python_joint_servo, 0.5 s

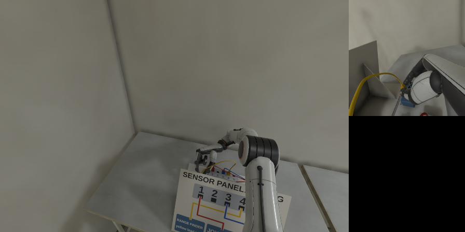R joints 1 62 69 -89 -130 143, 516 143 99, -81 11 -57, 6 99 12, 1, tips 21 51 176, 23 83 178, 10 64 89, -14 61 80, -31 60 72. Torso joints 532. Base. Camera 29 178 815, 79 19 -58, 24 -97 0
arm.servo_j([0.026, 1.078, 1.200, -1.560, -2.267, 2.502])
arm.gripper.move(0.001)
arm.move_thumb(0.021, 0.051, 0.176)
arm.move_index(0.023, 0.083, 0.178)
arm.move_middle(0.010, 0.064, 0.089)
arm.move_ring(-0.014, 0.061, 0.080)
arm.move_little(-0.031, 0.060, 0.072)
torso.move(0.532)
base.move(0.000, 0.000, 0.000)

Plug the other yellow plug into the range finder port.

arm.servo_j([0.022, 1.096, 1.179, -1.555, -2.284, 2.523])
arm.gripper.move(0.000)
arm.move_thumb(0.023, 0.057, 0.174)
arm.move_index(0.023, 0.079, 0.177)
arm.move_middle(0.010, 0.064, 0.090)
arm.move_ring(-0.015, 0.062, 0.079)
arm.move_little(-0.030, 0.059, 0.073)
